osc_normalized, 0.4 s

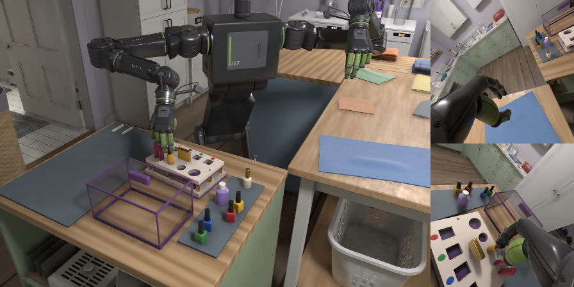R 399 -360 123, 0 1 -100, 94 -33 0, 5, tips 15 35 124, 23 55 125, 6 56 125, -10 43 56, -22 42 51. L 400 249 324, 1 0 -100, -91 42 -1, 32, tips 15 -23 124, 24 -70 125, 7 -70 125, -10 -41 66, -21 -39 60. Base. Camera 1366 -479 698, -83 23 -50, 26 96 1

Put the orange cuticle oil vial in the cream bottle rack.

[0.000, 0.001, -0.040, 0.000, 0.000, 0.000, 1.00, 0.000, 0.000, 0.000, 0.000, 0.000, 0.000, 0.000, 0.000, 0.000, 0.000, 0.000, 0.000, 0.000, 0.000, 0.000, 0.000, 0.000, 0.000, 0.000, 0.000, 0.000, 0.33, 0.000, 0.000, 0.000, 0.000, 0.000, 0.000, 0.000, 0.000, 0.000, 0.000, 0.000, 0.000, 0.000, 0.000, 0.000, 0.000, 0.000, 0.000]
